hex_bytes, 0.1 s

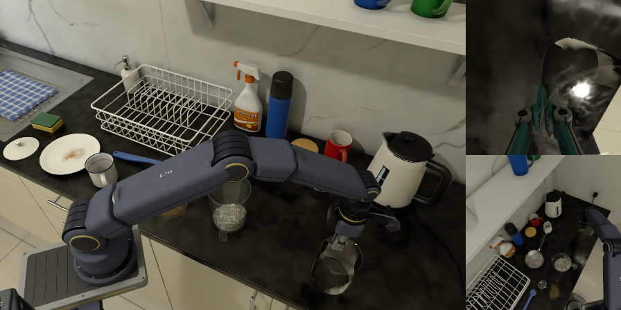R 269 761 435, 0 100 1, -20 1 -98, 5. Camera 1700, 0 72 70, 100 -1 0

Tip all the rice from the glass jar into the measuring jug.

7FF7F880C800800800FF8
